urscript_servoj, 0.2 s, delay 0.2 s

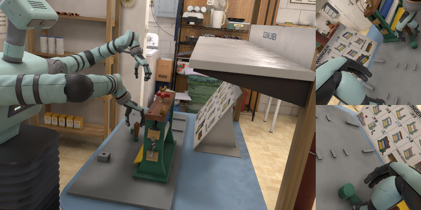R joints 112 14 -84 84 84 -83 104, 505 177 66, 0 0 -100, 93 37 0, 40, tips 13 13 104, 18 66 105, 4 66 105. L joints 18 92 25 103 133 -96 19, 469 420 215, 0 0 -100, -86 51 0, 48, tips 13 -9 104, 18 -69 105, 4 -70 105. Torso joints 157. Base. Camera 745 -881 504, -13 94 -30, 98 16 8
servoj([1.9616, 0.2481, -1.4685, 1.4656, 1.4678, -1.4406, 1.8172]) # right
rq_move(130) # right
set_thumb([0.013, 0.013, 0.104]) # right
set_index([0.018, 0.066, 0.105]) # right
set_middle([0.004, 0.066, 0.105]) # right
servoj([0.3097, 1.6077, 0.4298, 1.7914, 2.3256, -1.6706, 0.3401]) # left
rq_move(103) # left
set_thumb([0.013, -0.009, 0.104]) # left
set_index([0.018, -0.069, 0.105]) # left
set_middle([0.004, -0.070, 0.105]) # left
set_torso([0.157])
set_base([0.000, 0.000, 0.0000])

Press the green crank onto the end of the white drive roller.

servoj([1.9020, 0.2242, -1.4985, 1.4548, 1.3890, -1.3985, 1.8255]) # right
rq_move(129) # right
set_thumb([0.013, 0.014, 0.104]) # right
servoj([0.3085, 1.6075, 0.4321, 1.7914, 2.3265, -1.6719, 0.3406]) # left
rq_move(102) # left
set_index([0.018, -0.070, 0.105]) # left
